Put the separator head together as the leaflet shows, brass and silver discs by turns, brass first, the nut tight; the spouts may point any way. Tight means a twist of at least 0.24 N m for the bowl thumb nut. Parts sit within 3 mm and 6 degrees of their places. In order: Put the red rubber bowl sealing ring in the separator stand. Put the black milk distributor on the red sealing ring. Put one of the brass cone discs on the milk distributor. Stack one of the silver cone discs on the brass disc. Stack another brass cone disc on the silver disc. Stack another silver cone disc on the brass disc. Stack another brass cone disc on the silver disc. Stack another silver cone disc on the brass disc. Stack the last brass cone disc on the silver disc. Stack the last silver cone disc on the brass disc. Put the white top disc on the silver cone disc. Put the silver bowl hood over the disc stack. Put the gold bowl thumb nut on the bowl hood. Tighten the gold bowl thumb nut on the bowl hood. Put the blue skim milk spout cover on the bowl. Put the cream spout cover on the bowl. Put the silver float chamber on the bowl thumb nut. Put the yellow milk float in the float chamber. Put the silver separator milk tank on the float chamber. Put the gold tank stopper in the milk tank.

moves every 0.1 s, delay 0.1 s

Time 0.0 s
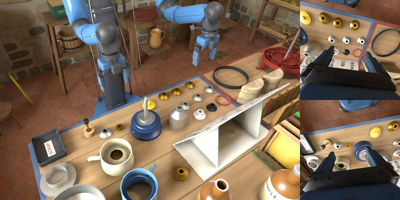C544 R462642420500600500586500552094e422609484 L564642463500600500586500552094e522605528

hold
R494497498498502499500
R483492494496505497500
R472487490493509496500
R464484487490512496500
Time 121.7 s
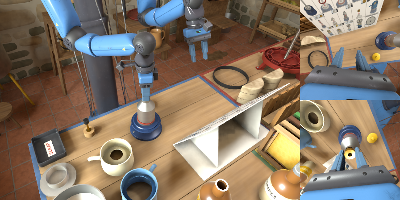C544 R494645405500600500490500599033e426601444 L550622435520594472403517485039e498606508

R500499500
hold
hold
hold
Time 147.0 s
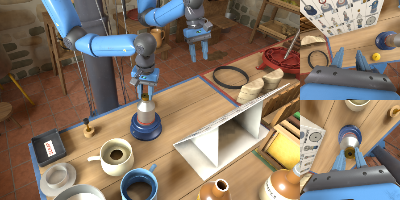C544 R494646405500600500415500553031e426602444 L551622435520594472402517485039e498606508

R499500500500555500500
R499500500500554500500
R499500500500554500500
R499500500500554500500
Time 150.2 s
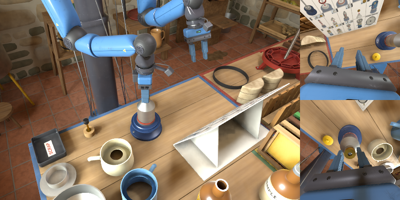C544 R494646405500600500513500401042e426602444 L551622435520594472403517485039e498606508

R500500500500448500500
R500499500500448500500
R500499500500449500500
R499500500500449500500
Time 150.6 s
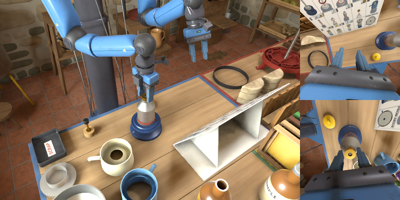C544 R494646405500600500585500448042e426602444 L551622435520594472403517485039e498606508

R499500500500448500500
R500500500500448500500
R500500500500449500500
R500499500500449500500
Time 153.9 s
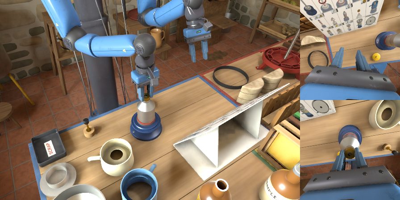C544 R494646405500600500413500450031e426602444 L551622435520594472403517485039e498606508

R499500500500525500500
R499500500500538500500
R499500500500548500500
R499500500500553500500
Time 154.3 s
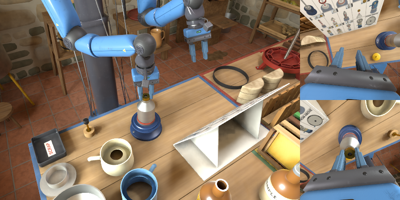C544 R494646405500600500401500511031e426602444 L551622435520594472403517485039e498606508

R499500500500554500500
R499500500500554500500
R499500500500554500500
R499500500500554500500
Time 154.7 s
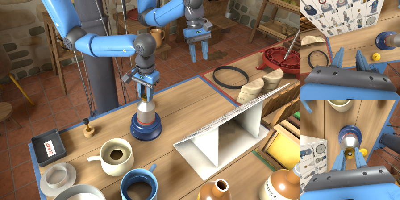C544 R494646405500600500433500574031e426602444 L551622435520594472402517485039e498606508

R499500500500554500500
R499500500500554500500
R499500500500554500500
R499500500500554500500
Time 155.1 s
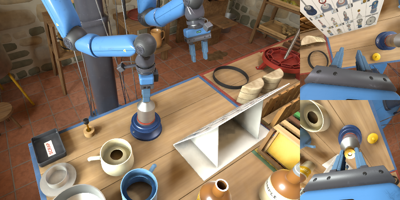C544 R494646405500600500510500600031e426602444 L551622435520594472402517485039e498606508

R499500501500554500500
R499500501500554500500
R499500501500554500500
R499500501500554500500
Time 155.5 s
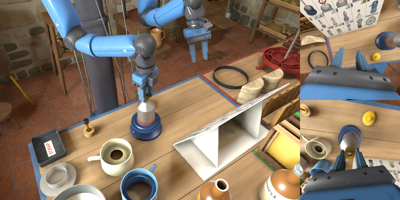C544 R494646405500600500580500560031e426602444 L551622435520594472402517485039e498606508

R499500501500553500500
R499500501500554500500
R499500501500553500500
R499500501500545500500
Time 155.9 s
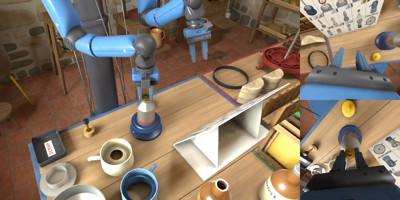C544 R494646405500600500598500482031e426602444 L551622435520594472403517485039e498606508

R499500501500536500500
R499500501500533500500
R499500501500532500500
R499500501500525500500
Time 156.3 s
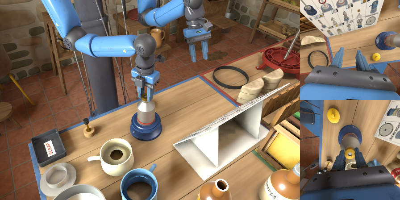C544 R494646405500600500578500437031e426602444 L551622435520594472403517485039e498606508

R499500500500518500500
R499500500500515500500
R499500500500513500500
R499500500500512500500
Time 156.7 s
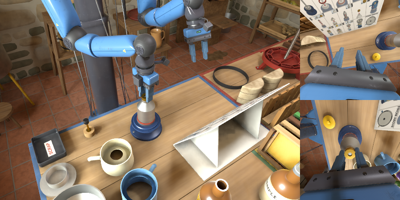C544 R494646405500600500563500422033e426602444 L551622435520594472403517485039e498606508

R499499501500513500500
R499499501500513500500
R500500501500512500500
R500500501500512500500
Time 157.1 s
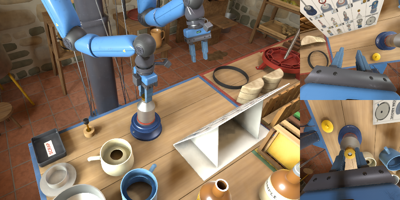C544 R494646405500600500546500411033e426602444 L551622435520594472402517485039e498606508

R499500501500512500500
R499499500500511500500
R499499501500511501500
R500499501500513500500
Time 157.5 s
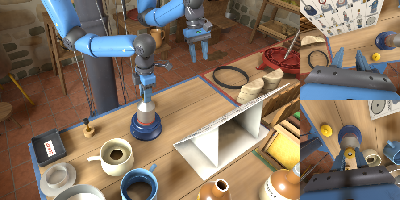C544 R494646405500600500532500405033e426602444 L551622435520594472402517485039e498606508

R500499501500513500500
R500500501500508500500
hold
hold
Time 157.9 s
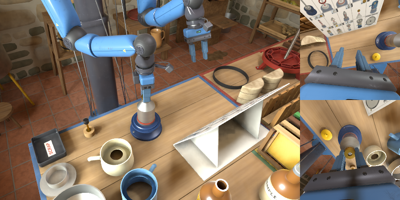C544 R494646405500600500519500402031e426602444 L551622435520594472403517485039e498606508

R500500501500499500515
R500500501500499500511
hold
hold
R500497500
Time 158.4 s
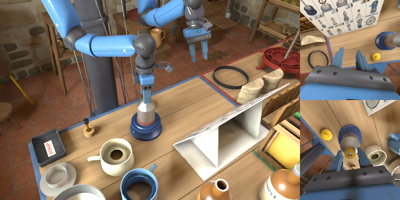C544 R494647405500600500520500402042e426602444 L551622435520594472403517485039e498606508

R500488499
R500480498500499500500
R500482495500494501500
R500489491499488502500
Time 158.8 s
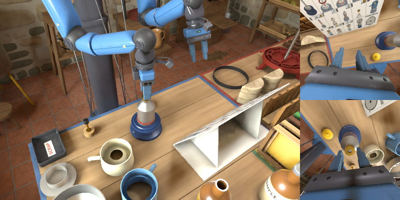C544 R494640404500600499524500403042e427601443 L551622435520594472403517485039e498606508

R500496482497478503500
R501500474496469504483
R501501470497463506500
R502501468497460507500
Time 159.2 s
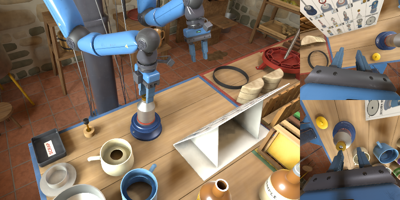C544 R495639392494600493569499428040e432599439 L551622435520594472403517485039e498606508

R502502468497459508500
R501501468498459509500
R501500468499460509500
R501501468499460510500
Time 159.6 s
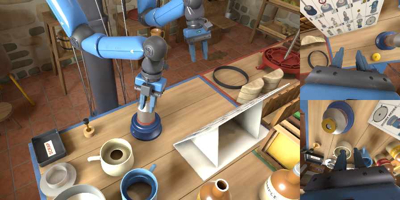C544 R496640377487598485598510481025e438595433 L551622435520594472403517485039e498606508

R501501468500460511500
R501501468501460512500
R500502469501460512500
R498503471501460511500
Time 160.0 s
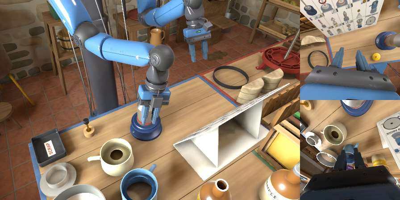C544 R496641365482596477591525534025e443590426 L551622435520594472403517485039e498606508

R495504474501460511500
R493505476501460510500
R491507477501459509500
R489509479500459509500
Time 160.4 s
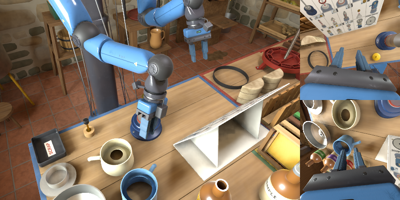C544 R493644353484594468549535580025e442589424 L551622435520594472403517485039e498606508

R488510480499460510500
R487510481498460511500
R488509480497460511500
R488510480497461512500
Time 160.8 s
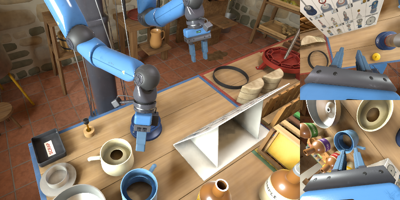C544 R488648344492591459488540591025e435593425 L551622435520594472402517485039e498606508

R488510481496461513500
R487510481495461514500
R488509480494462515500
R488509481493462516500
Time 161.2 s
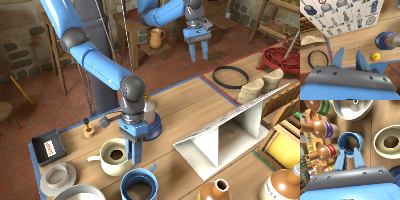C544 R482653334502586449426536558025e430595425 L551622435520594472403517485039e498606508

R488509481492463517500
R488509480492464518500
R488509481491464519500
R488509482490466519500
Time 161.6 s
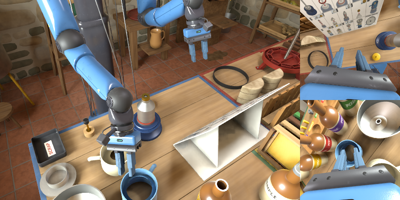C544 R478657326508581442402518511025e426596424 L551622435520594472403517485039e498606508

R489510485492472516500
R492509488493479513500
R496509493495487508500
R499509498498495503500
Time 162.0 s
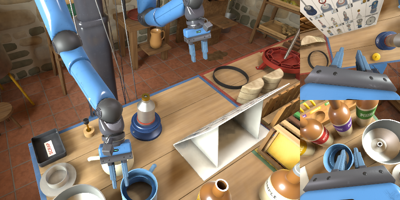C544 R474662321513577437403498477025e424596423 L551622435520594472403517485039e498606508

R499505500
R499502500500500500500
hold
hold
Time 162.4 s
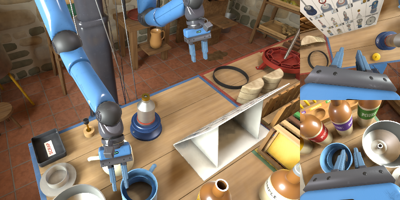C544 R474663321513576437403497476025e425596422 L551622435520594472403517485039e498606508

hold
R500511501
R499521501
R499521500
R499515500500500500475
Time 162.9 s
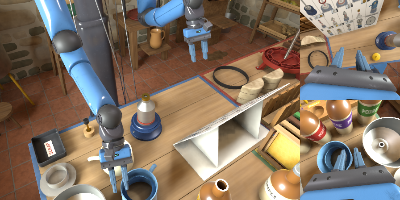C544 R474670321513576437403497477025e426594420 L551622435520594472403517485039e498606508

R499509500
R500504500
hold
hold
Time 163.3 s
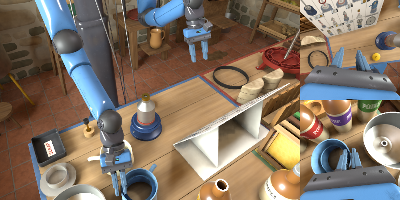C544 R474673321513576437403497477004e427593419 L551622435520594472403517485039e498606508

hold
hold
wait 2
R500488500
R500475502
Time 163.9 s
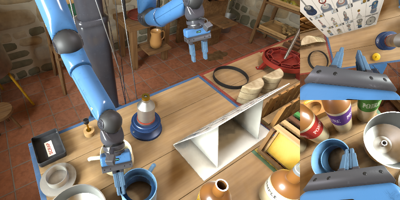C544 R473671321513577437403497477004e426594420 L551622435520594472403517485039e498606508

R501465511
R502462522500501500500
R503463531500502500500
R504466536500503500500
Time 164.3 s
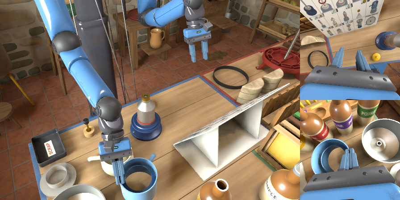C544 R474655330512577437403497478004e421600431 L551622435520594472403517485039e498606508

R504468538
R504468538500502500500
R503468538499503500500
R504468539500503500500
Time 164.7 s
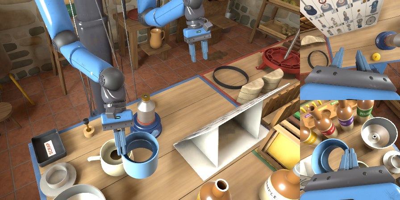C544 R475641347510576436402497481004e415604443 L551622435520594472403517485039e498606508

R504468539500503500500
R504468538
R504469539500502500500
R504470540500503500500
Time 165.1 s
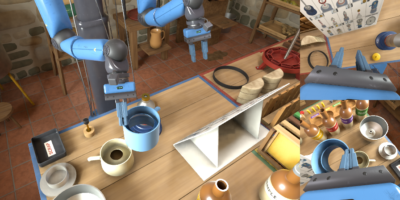C544 R477627365508576436401497484004e412605450 L551622435520594472403517485039e498606508

R504476542500503500500
R505482545
R505491548500502500500
R505498548
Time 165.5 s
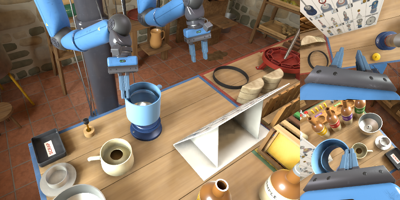C544 R478619382506576436401497487004e409606454 L551622435520594472403517485039e498606508

R504501542
R503502533501501500500
R503502523
R502501514500501499500
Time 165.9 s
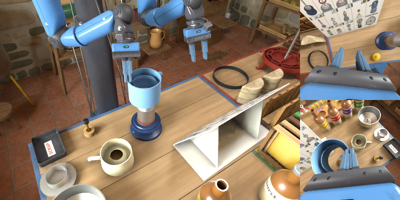C544 R479619399505577436401497489004e406606457 L551622435520594472403517485039e498606508

R501501507
R501500503
hold
hold
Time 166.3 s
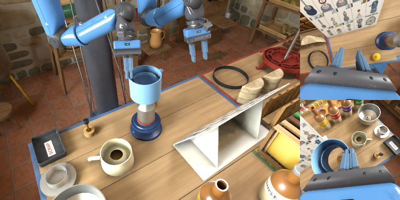C544 R480619402505576436401498489004e405606457 L551622435520594472403517485039e498606508

hold
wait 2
R500513500500500501500
R501527500
R501538499500500501500
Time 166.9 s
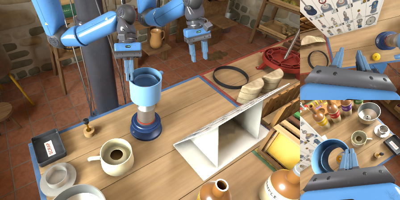C544 R480626401504576436401496490004e404606457 L551622435520594472403517485039e498606508

R500545500
R499548501
R500546501
R500538501
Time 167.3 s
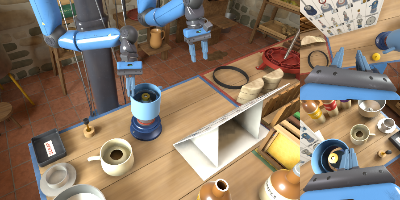C544 R480646401503576435401496490004e401606458 L551622435520594472403517485039e498606508

R500530501
R500520500
R500512500
R500509500
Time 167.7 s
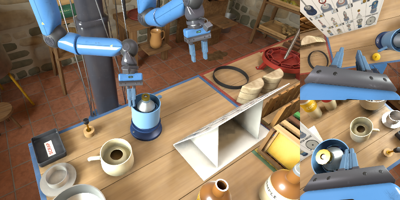C544 R480657401503577436401496490004e400606458 L551622435520594472403517485039e498606508

R500508500
R500506500
R500503501
hold
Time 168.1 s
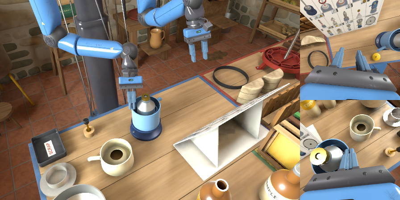C544 R480659401504576436401496490004e401606458 L551622435520594472403517485039e498606508

hold
hold
R500501500501500500516
hold
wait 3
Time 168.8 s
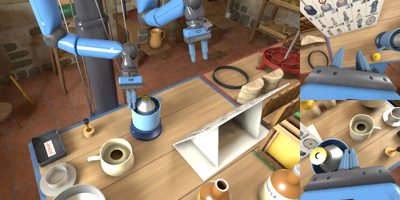C544 R480659402504577436401496490020e401606458 L551622435520594472403517485039e498606508

R500499500500500500500
hold
hold
R500500500
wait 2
